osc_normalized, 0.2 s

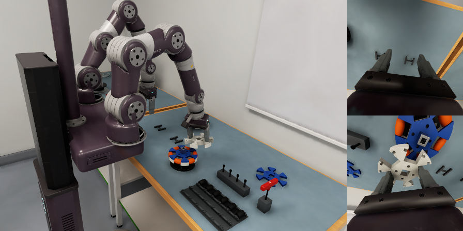R 435 -137 124, 24 3 -97, -48 87 -9, 66. L 356 187 163, -1 0 -100, 1 100 0, 70. Base. Camera -246 -859 669, 54 73 -41, 81 -58 4

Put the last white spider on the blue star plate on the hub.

[-0.276, 0.048, 0.050, 0.050, 0.006, 0.011, -0.18, 0.000, 0.000, 0.000, 0.000, 0.000, 0.000, -0.49, 0.000, 0.000, 0.000]
